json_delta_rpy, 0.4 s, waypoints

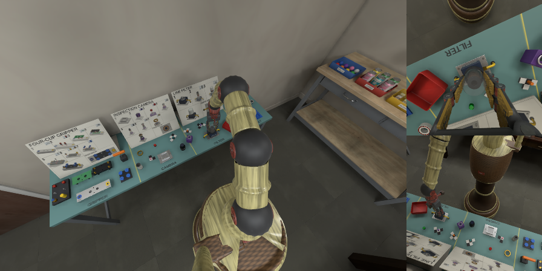R 673 -142 86, 2 0 -100, 21 98 1, 50. Camera 51 165 1062, 50 -19 -85, -35 -94 0

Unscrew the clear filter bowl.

{"arm": {"position": {"x": -5.7, "y": 0.7, "z": 0.6}, "rotation": {"roll": -0.7, "pitch": 1.5, "yaw": 51.6}, "grip": 0.30}}
